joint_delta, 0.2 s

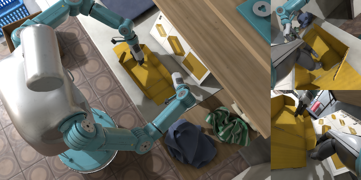R joints 44 22 -20 71 72 -69 -57, 589 -168 827, 11 23 -97, 44 86 25, 18, tips 15 24 125, 15 70 126, 6 44 74. L joints 85 27 -102 81 107 -42 -46, 500 48 816, 0 1 -100, -5 100 1, 13, tips 17 -25 124, 16 -63 124, 6 -44 70. Torso joints 281. Base. Camera 173 -546 2155, 16 32 -93, 83 -55 -5

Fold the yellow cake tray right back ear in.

R446527507605491497554499t500500500i500500500m499500500 L487499503492505506483505t498502501i499492502m500501503 B500500500
